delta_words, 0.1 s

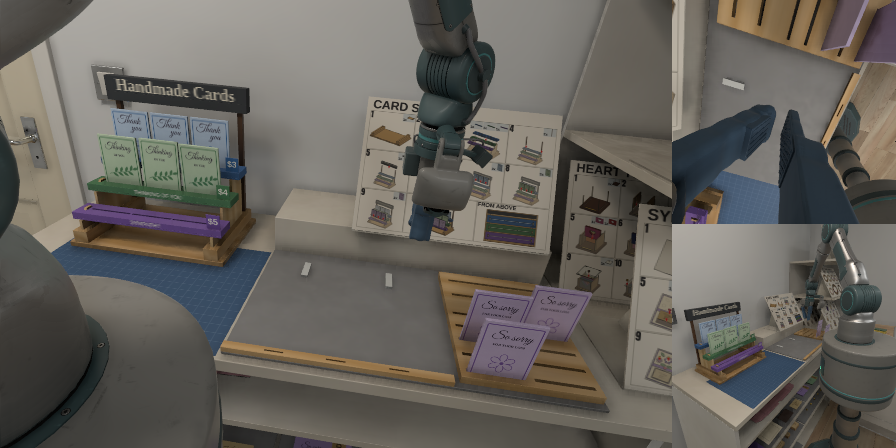R 160 280 554, 0 100 6, -12 6 -99, 11. Base. Camera 478, 4 45 89, 100 -8 0

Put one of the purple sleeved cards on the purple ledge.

R right 46 down 8 near 26 tipaway 0 B500500500
